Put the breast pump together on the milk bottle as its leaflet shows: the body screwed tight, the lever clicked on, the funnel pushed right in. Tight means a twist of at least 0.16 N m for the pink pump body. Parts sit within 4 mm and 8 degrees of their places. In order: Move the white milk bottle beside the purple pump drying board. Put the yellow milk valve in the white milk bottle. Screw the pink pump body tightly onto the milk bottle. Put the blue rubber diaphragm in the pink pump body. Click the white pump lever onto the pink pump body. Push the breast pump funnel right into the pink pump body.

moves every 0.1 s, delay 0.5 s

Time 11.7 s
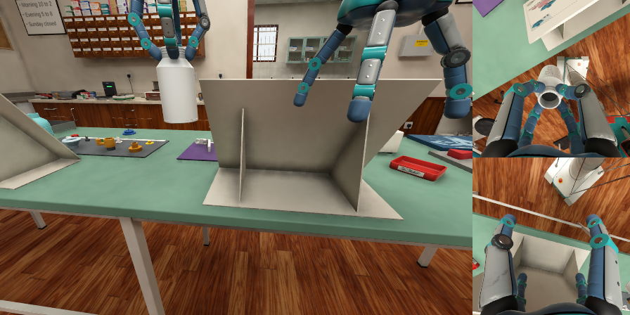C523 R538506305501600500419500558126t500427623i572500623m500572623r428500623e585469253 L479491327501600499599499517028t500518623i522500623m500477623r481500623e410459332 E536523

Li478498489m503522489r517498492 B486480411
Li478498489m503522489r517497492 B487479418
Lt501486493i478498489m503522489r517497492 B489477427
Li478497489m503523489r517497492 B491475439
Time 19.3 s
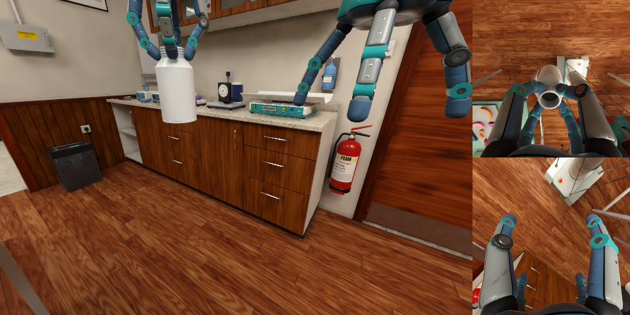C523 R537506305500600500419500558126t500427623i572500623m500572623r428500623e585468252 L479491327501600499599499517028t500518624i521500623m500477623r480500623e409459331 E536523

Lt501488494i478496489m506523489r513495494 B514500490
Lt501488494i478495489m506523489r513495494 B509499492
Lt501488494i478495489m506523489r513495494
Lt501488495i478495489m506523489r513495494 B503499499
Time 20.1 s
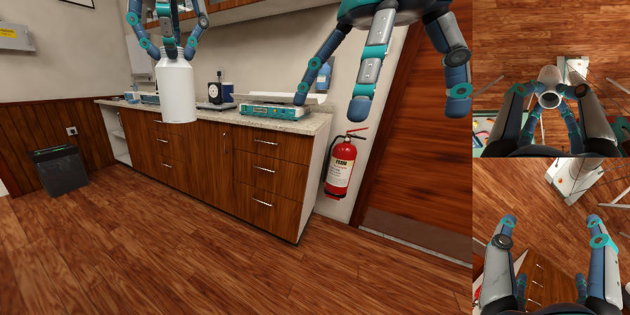C523 R537506305500600500419500558126t500427623i572500623m500572623r428500623e585468252 L478491327501600499599499517028t500518623i521500623m500477623r480500623e409459331 E536523

Lt501488494i478495489m506523489r513495494 B525501526
L499499500t501488495i478495489m506523489r513495494 B530502527
Lt501488495i478495489m506523489r513495494 B535503529
R500499501 Lt501488495i478495489m506523489r513495494 B539503532
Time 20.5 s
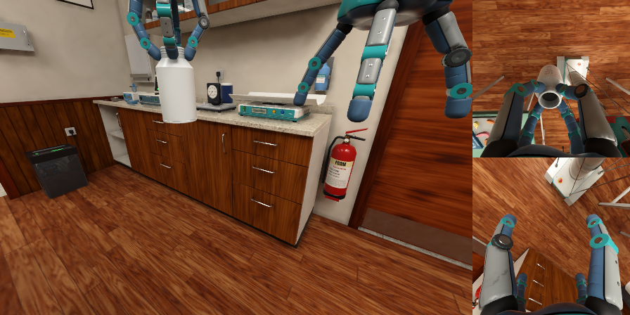C523 R537506305500600500419500558126t500427623i572500623m500572623r428500623e585468252 L479491327501600499599499517028t500518624i521500623m500477623r480500623e410459332 E536523

Lt501488495i478495489m506523489r513495495 B543504533
Lt501488495i478495489m506523489r513495495 B547506533
Lt501488494i478495488m506523488r513495494 B552506534
Lt501488494i478495489m506523489r513495494 B555507536
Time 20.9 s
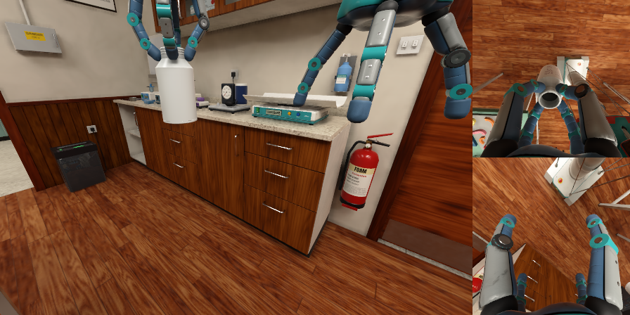C523 R537506305501600500419500558126t500427623i572500623m500572623r428500623e585469253 L478491327501600500599499517028t500518623i521500623m500477623r480500623e410459332 E536523

Lt501488494i478495489m506523489r513495494 B558508539
Lt501488495i478495489m506523489r513495494 B562510540
R499499501 Lt501488495i478495489m506523489r513495494 B565511541
Lt501488495i478495489m506523489r513495494 B567512545
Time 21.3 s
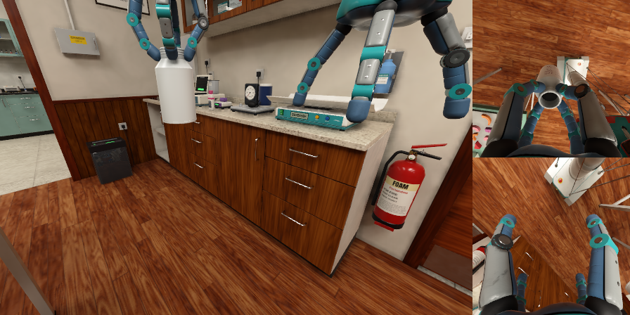C523 R537506305500600500419500558126t500427623i572500623m500572623r428500623e586469257 L478491327501600500599499517028t500519624i521500623m500477623r480500623e409459333 E536523

Lt501488495i478495489m506523489r513495494 B570513546
Lt501488494i478495489m506523489r513495494 B572515546
Lt501488494i478495489m506523489r513495494 B574516548
L499499501t501488494i478495489m506523489r513495494 B575517549
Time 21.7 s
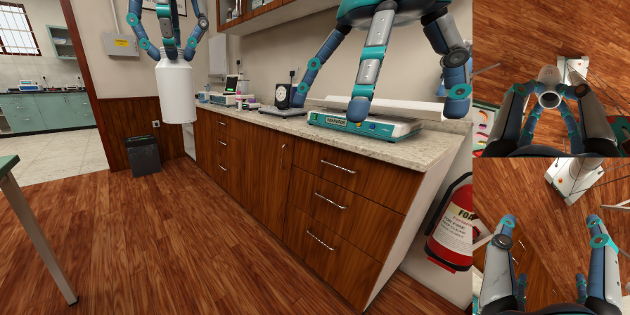C523 R537506305501600500419500558126t500427623i572500623m500572623r428500623e585469253 L478491327501600500599499517028t500518623i521500623m500477623r480500623e410459332 E536523

Lt501489495i478495489m506523489r513494494 B577518549
Lt501489495i478495489m506523489r513494494 B578520549
Lt501489495i478495489m506523489r513494494 B577521551
Lt501489495i478495489m506523489r513494494 B577522550
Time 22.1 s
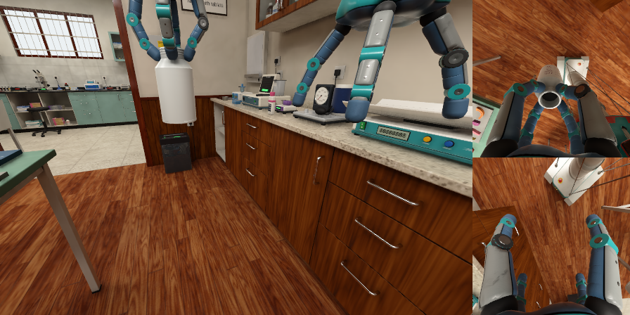C523 R537506305500600500419500558126t500427623i572500623m500572623r428500623e585469253 L478491327501600500599499517028t500518624i521500623m500477623r480500623e409459332 E536523

Lt501489495i478495489m506523489r513494494 B576523547
Lt501489495i478495489m506523489r513494494 B574525546
Lt501489495i478495489m506523489r513494494 B572525546
Lt501489495i478495489m506523489r513494494 B570526543
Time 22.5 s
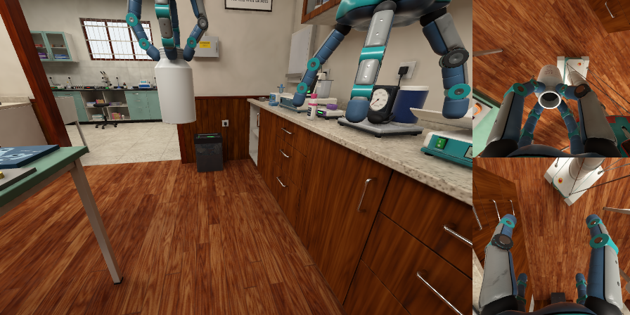C523 R537506305500600500419500558126t500427623i572500623m500572623r428500623e584469253 L478491327501600500599499517028t500518624i521500623m500477623r480500623e409459332 E536523

Lt501489495i478495489m506523489r513494494 B568528540
Lt501489495i478495489m506523489r513494494 B564529539
Lt501489495i478495489m506523489r513494494 B562530537
Lt501489495i478495489m506523489r513494494 B558531532
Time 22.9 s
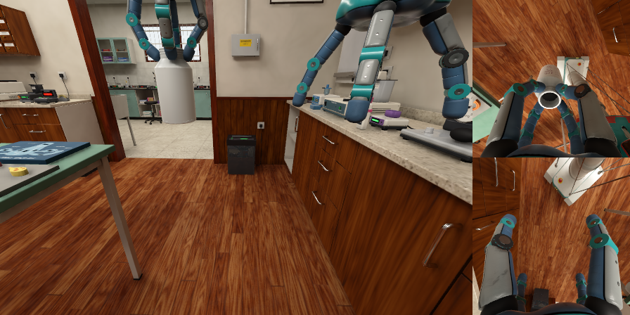C523 R537507305500600500419500558126t500427623i572500623m500572623r428500623e584469253 L478492327501600499599499517028t500518624i521500623m500477623r480500623e409459331 E536523

Lt501489495i478495489m506523489r513494494 B555532529
Lt501489495i478495489m506523489r513494494 B551533527
Lt501489495i478495489m506523489r513494494 B546534523
Lt501489495i478494489m506523489r513494494 B542535518
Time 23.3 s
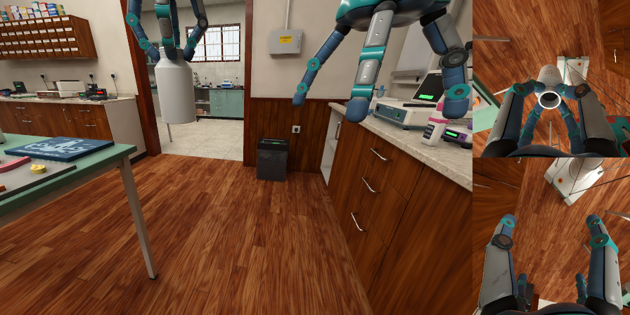C523 R537507305500600500419500558126t500427623i572500623m500572623r428500623e584469253 L478492327501600499599499517028t500518624i521500623m500477623r480500623e409459331 E536523

Lt501489495i479494489m506523489r513494494 B537536514
Lt501489495i479494489m506523489r513494494 B532537510
Lt501489495i479494489m506523489r513494494 B527538506
Lt501489495i478494489m506523489r513494494 B521539501
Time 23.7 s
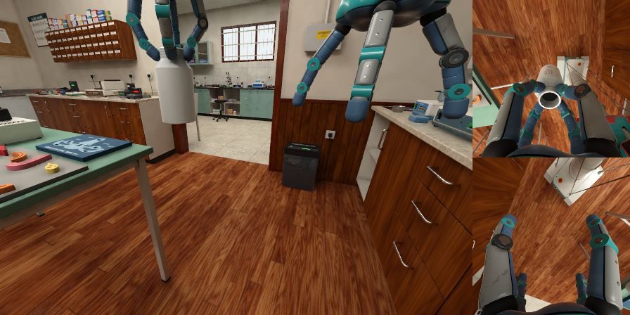C523 R537507305500600500419500558126t500427623i572500623m500572623r428500623e584469252 L478492327501600499599499517028t500518624i521500623m500477623r480500623e409459331 E536523

L499498498t501489495i478494489m506523489r513494494 B516540496
Lt501489495i478494489m506523489r513494494 B511540491
Lt501489495i479494489m506523489r513494494 B506541487
Lt501489495i479494489m506523489r513494494 B502542483
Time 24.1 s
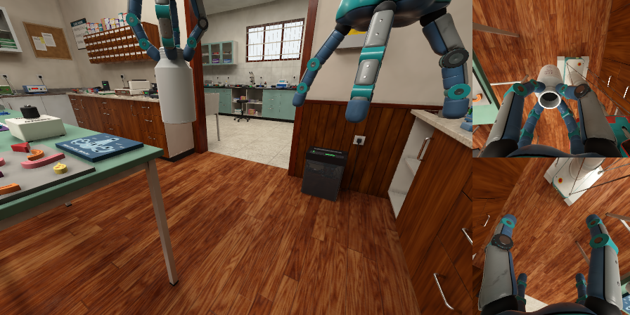C523 R537507305500600500419500558126t500427623i572500623m500572623r428500623e584468252 L478492327501600499599499517028t500518624i521500623m500477623r480500623e409459331 E536523

Lt501489495i479494489m506522489r513494494 B503542480
L501498499t501489495i479494489m506522489r513494494 B509541490
Lt501489495i479494489m506523489r513494494 B519541485
Lt501489495i479494489m506523489r513494494 B529540481
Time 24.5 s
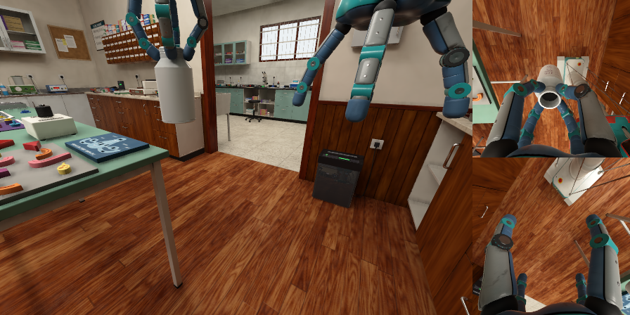C523 R537506305500600500419500558126t500427623i572500623m500572623r428500623e584468252 L478491327501600499599499517028t500518624i521500623m500477623r480500623e409459331 E536523

Lt501489495i479494489m506523489r513494494 B538539479
Lt501489495i479494489m506522489r513494494 B547538478
Lt501489495i479494489m506522489r513494494 B554537478
R501499501 Lt501489495i479494489m506522489r513494494 B559536478
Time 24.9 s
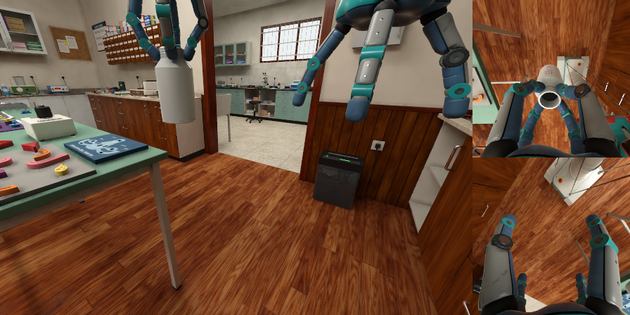C523 R537506305501600500419500558126t500427623i572500623m500572623r428500623e585469253 L478491327501600500599499517028t500518624i521500623m500477623r480500623e410459332 E536523

Lt501489495i479494489m506523489r513494494 B563535478
Lt501489495i479494489m506522489r513494494 B565534478
Lt501489495i479494489m506522489r513493494 B567533477
Lt501489495i479494489m506522489r513493494 B566532477
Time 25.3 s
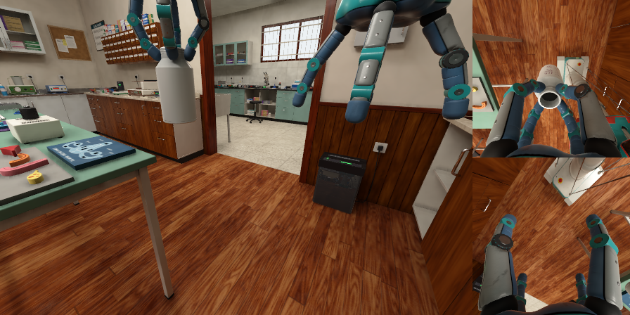C523 R537506305501600500419500558126t500427623i572500623m500572623r428500623e585469253 L478491327501600500599499517028t500518624i521500623m500477623r480500623e410459332 E536523

Lt501489495i479494489m506522489r513493494 B563531477
Lt501489495i479494489m506522489r513493494 B560530477
Lt501489495i479494489m506522489r513493494 B554529477
Lt501489495i479494489m506522489r513493494 B548528477
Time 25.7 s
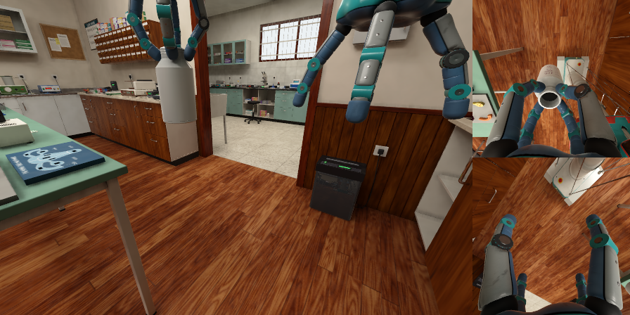C523 R537507305500600500419500558126t500427623i572500623m500572623r428500623e585469253 L478491327501600499599499517028t500518624i521500623m500477623r480500623e409459332 E536523

Lt501489495i479494489m506522489r513493494 B540527477
R499498498 Lt501489495i479494489m506522489r513493494 B530527477
Lt501489495i479494489m506522489r513493494 B521527476
Lt501489495i479494489m506522489r513493494 B512527476
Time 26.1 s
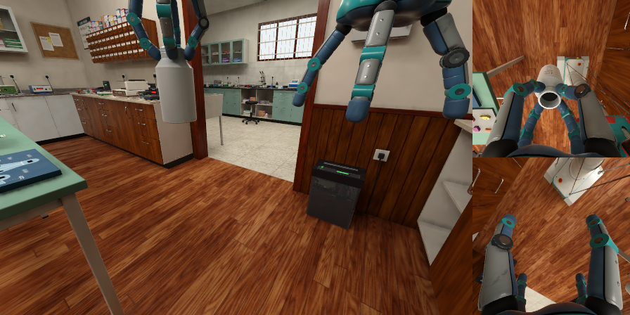C523 R537507305500600500419500558126t500427623i572500623m500572623r428500623e586468255 L478491327501600499599499517028t500518624i521500623m500477623r480500623e411459333 E536523

Lt501489495i479494489m506522489r513493494
Lt501489495i479494489m506522489r513493494
Lt501489495i479494489m506522489r513493494
Lt501489495i479494489m506522489r513493494
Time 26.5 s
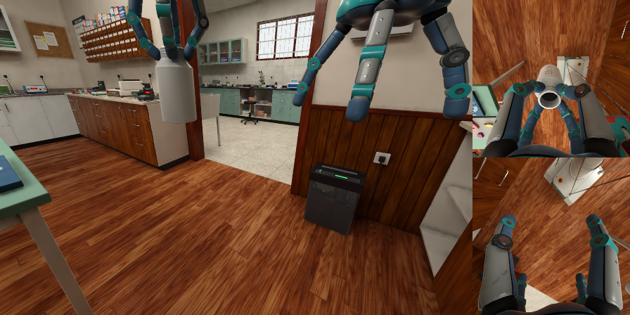C523 R537507305500600500419500558126t500427623i572500623m500572623r428500623e584468252 L478491327501600499599499517028t500518624i521500623m500477623r480500623e409459331 E536523

Lt501489495i479494489m506522489r513493494
Lt501489495i479494489m506522489r513493494
Lt501489495i479494489m506522489r513493494
Lt501489495i479494489m506522489r513493494
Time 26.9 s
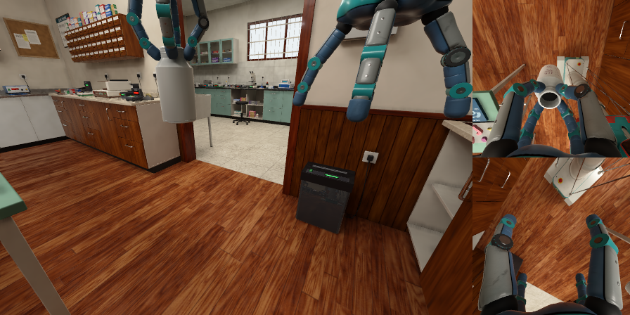C523 R537506305500600500419500558126t500427623i572500623m500572623r428500623e584468252 L478491327501600499599499517028t500518624i521500623m500477623r480500623e409459331 E536523

Lt501489495i479494489m506522489r513493494
Lt501489495i479494489m506522489r513493494
Lt501489495i479494489m506522489r513493494 B504500500
Lt501489495i479494489m506522489r513493494 B514500500
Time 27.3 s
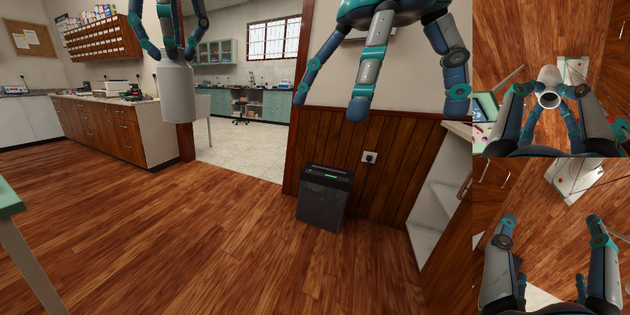C523 R537506305500600500419500558126t500427623i572500623m500572623r428500623e585469253 L478491327501600499599499517028t500518624i521500623m500477623r480500623e409459331 E536523

Lt501489495i479494489m506522489r513493494 B527500504
Lt501489495i479494489m506522489r513493494 B540500498
Lt501489495i479494489m506522489r513493494 B549499488
L503499500t501489495i479494489m506522489r513493494 B554498488
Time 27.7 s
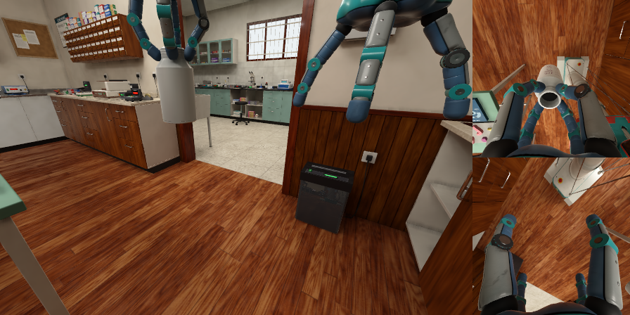C523 R537507305500600500419500558126t500427623i572500623m500572623r428500623e585469253 L478491327501600499599499517028t500518624i521500623m500477623r480500623e409459332 E536523

Lt501489495i479494489m506522489r513493494 B555498489
Lt501489495i479494489m506522489r513493494 B550497493
R498498498 Lt501489495i479494489m506522489r513493494 B541497495
Lt501489495i479494489m506522489r513493494 B530497499
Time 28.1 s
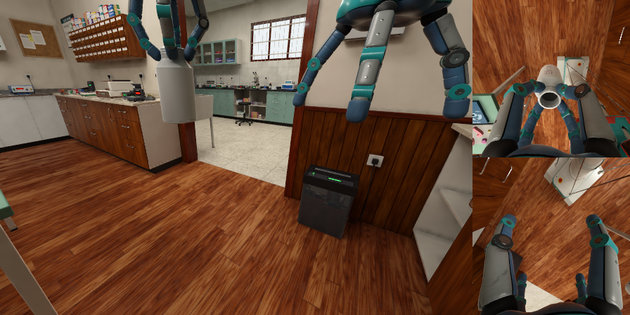C523 R537506305501600500419501558126t500427623i572500623m500572623r428500623e585469253 L478491327501600500599499517028t500518624i521500623m500477623r480500623e410459332 E536523

Lt501489495i479494489m506522489r513493494 B515497502
Lt501489495i479494489m506522489r513493494 B506497504
Lt501489495i479494489m506522489r513493494 B506497507
Lt501489495i479494489m506522489r513493494 B509497512
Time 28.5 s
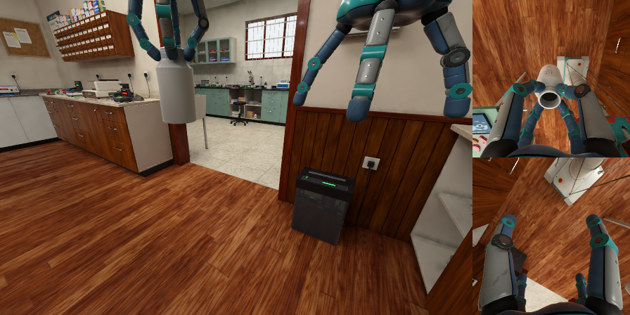C523 R537506305500600500419500558126t500427623i572500623m500572623r428500623e584468252 L478492327501600499599499517028t500518624i521500623m500477623r480500623e409459331 E536523

Lt501489495i479494489m506522489r513493494 B513497518
Lt501489495i479494489m506522489r513493494 B517497522
Lt501489495i479494489m506522489r513493494 B521498526
Lt501489495i479494489m506522489r513493494 B526499531
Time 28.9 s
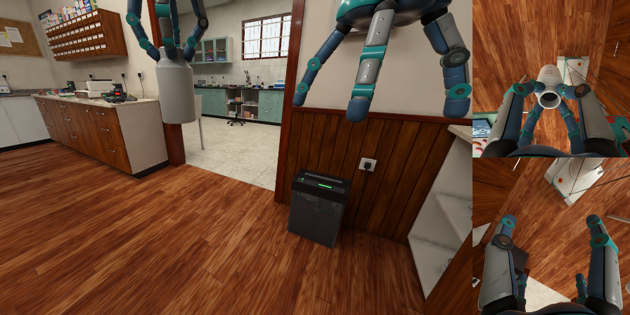C523 R537506305500600500419500558126t500427623i572500623m500572623r428500623e585468252 L478491327501600499599499517028t500518624i521500623m500477623r480500623e409459331 E536523

Lt501489495i479494489m506522489r513493494 B530500537
R500500501 Lt501489495i479494489m506522489r513493494 B534501541
L499498500t501489495i479494489m506522489r513493494 B538503543
R499498500 Lt501489495i479494489m506522489r513493494 B542504542
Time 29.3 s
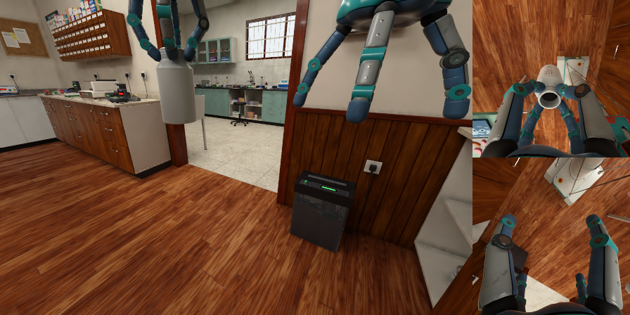C523 R537507305500600500419500558126t500427623i572500623m500572623r428500623e584469252 L478492327501600499599499517028t500518624i521500623m500477623r480500623e409459331 E536523

Lt501489495i479494489m506522489r513493494 B546506540
Lt501489495i479494489m506522489r513493494 B549507539
L499499500t501489495i479494489m506522489r513493494 B553508537
Lt501489495i479494489m506522489r513493494 B556509532
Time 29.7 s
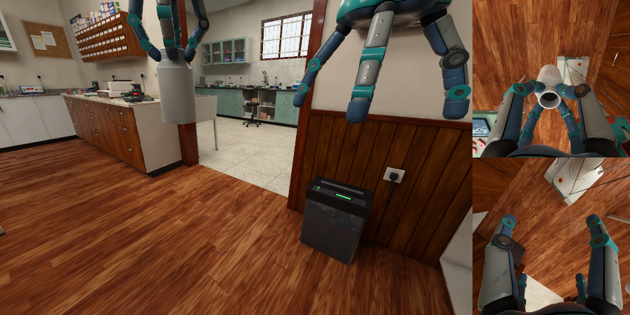C523 R537507305500600500419500558126t500427623i572500623m500572623r428500623e585469253 L478492327501600499599499517028t500518624i521500623m500477623r480500623e409459332 E536523

Lt501489495i479494489m506522489r513493494 B559510531
Lt501489495i479494489m506522489r513493494 B561511532
Lt501489495i479494489m506522489r513493494 B563512534
Lt501489495i479494489m506522489r513493494 B566513534
